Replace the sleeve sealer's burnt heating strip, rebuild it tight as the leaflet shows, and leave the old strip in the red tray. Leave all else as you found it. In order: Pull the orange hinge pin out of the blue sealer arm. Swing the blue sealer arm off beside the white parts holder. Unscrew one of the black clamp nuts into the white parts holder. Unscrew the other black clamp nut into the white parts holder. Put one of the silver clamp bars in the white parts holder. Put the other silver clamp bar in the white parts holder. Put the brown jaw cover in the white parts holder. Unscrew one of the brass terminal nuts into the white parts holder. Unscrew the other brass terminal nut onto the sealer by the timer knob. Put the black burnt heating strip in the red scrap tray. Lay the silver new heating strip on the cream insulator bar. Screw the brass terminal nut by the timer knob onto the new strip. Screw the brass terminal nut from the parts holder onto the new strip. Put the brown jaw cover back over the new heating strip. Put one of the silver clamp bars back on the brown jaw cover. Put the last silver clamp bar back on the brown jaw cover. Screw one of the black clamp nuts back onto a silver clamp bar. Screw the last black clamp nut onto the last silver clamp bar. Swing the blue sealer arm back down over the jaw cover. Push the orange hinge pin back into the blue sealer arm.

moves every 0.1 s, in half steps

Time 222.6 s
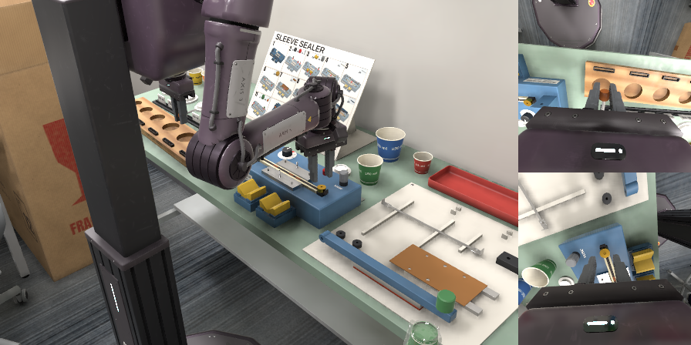C531 R528670516500600500410500457031e478611442 L437662586500600500436500577017e376552605

R501506498500534500500
R502506499500534500500
R502506499500532500500
R501506498500532500500
R501508498500534500500
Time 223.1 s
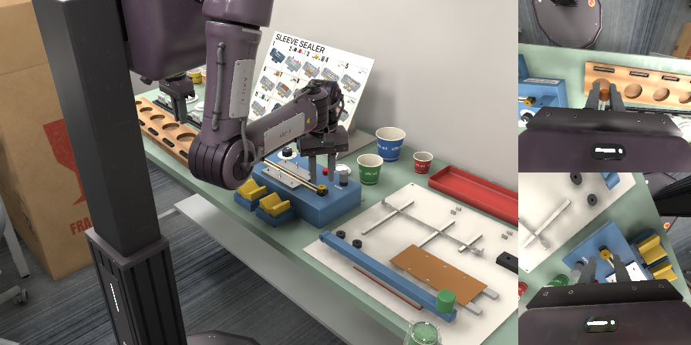C531 R529672516500600500401500485031e479611441 L437662586500600500436500577017e376551605

R501510498500530500500
R501510498500520500500
R501510498502510499500
R499510498502506499500
R499510496
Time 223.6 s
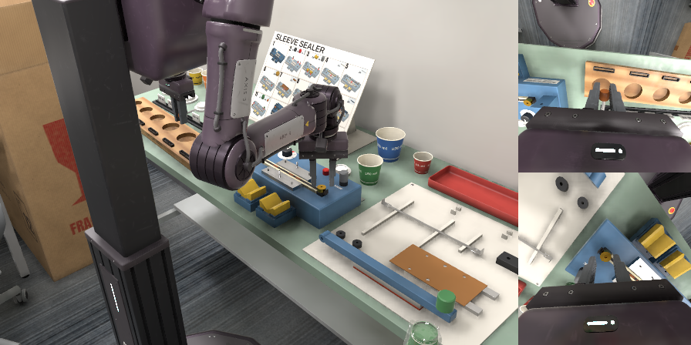C531 R529675516500600500400500505031e480611441 L437662586500600500436500577017e376551605

R499510498
R499508498
R499506498
R499504498
R499502498
